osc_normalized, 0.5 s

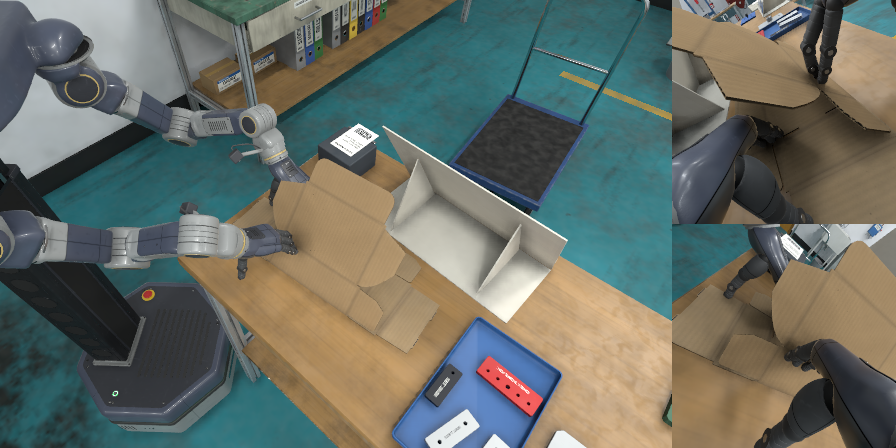R 489 -70 910, 0 0 -100, 71 70 1, 96, tips 15 -12 123, 21 106 124, 4 107 125, -13 107 122, -28 104 102. L 526 102 866, -8 -18 -98, -81 58 -4, 96, tips 15 11 123, 21 -106 124, 4 -107 125, -13 -107 122, -28 -104 102. Base. Camera 667 -589 1708, -2 61 -79, 100 3 0

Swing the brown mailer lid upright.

[-0.102, -0.181, 0.051, 0.067, -0.080, -0.015, -1.00, 0.000, 0.000, 0.000, 0.000, 0.000, 0.000, 0.000, 0.000, 0.000, 0.000, 0.000, 0.000, 0.000, 0.000, 0.000, 0.000, 0.000, 0.000, 0.000, 0.000, 0.000, -0.82, 0.006, 0.000, 0.001, 0.000, 0.000, 0.000, 0.000, 0.000, 0.000, 0.000, 0.000, 0.000, 0.000, 0.000, 0.000, 0.000, 0.000, 0.000]
